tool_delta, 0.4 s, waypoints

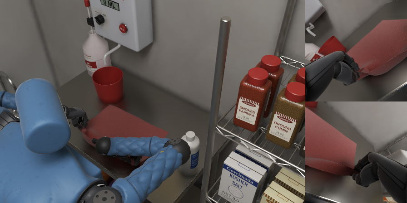R -146 1145 859, 5 100 -5, 75 0 66, 0, tips 18 45 121, 25 58 124, 6 60 124, -13 55 122. L -399 1144 1073, 0 100 0, -65 0 -76, 0, tips 19 -46 120, 25 -61 124, 6 -60 124, -13 -56 121. Camera 2116, -3 68 73, 100 4 0

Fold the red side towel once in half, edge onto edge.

R499492501500501499500t502521489i499483493m500490496r500499499 L500505500500500500548t498538504i502474501m500476501r497469500
